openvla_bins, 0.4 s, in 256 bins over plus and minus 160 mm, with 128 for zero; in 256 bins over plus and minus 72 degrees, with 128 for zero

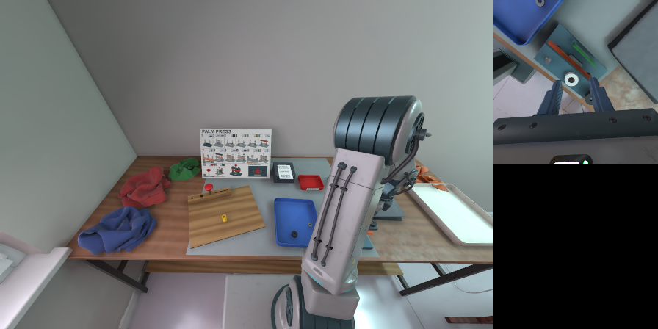R 452 191 645, -1 74 67, 68 -49 54, 40. Base. Head 0 42. Camera 1554, 0 -74 -67

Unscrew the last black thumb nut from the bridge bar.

154 134 123 128 188 182 92 128 128 128 128 128
